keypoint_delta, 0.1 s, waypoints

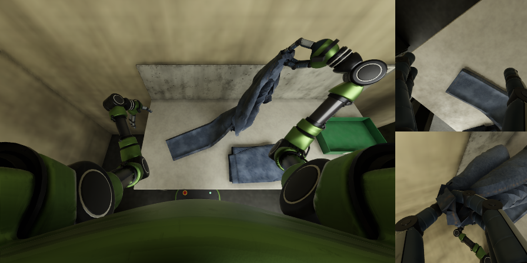R 367 350 518, -57 53 62, 35 85 -40, 2, tips 0 -22 144, 12 -7 142, -12 1 146. L -368 741 473, -1 100 0, 61 1 79, 126, tips 0 75 145, 12 -74 147, -12 -74 147. Base. Head 0 63. Camera 984, 0 89 45, 100 0 0

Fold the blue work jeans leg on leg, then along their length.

R497468499489476504484471511t500522491i500488494m500483491 L499500500 B500499501 E502500
